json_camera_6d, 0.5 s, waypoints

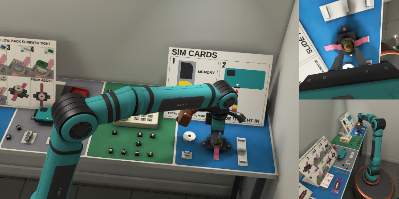R 254 145 1678, -3 72 69, -10 68 -72, 36. Camera 1312, 2 -72 -69
{"arm": {"position": [0.254, 0.145, 1.678], "rotation": [0.994, 0.092, -0.057, -0.105, 0.685, -0.721], "gripper": 0.036}}

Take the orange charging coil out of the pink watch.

{"arm": {"position": [0.267, 0.148, 1.680], "rotation": [0.994, 0.089, -0.060, -0.105, 0.685, -0.721], "gripper": 0.036}}
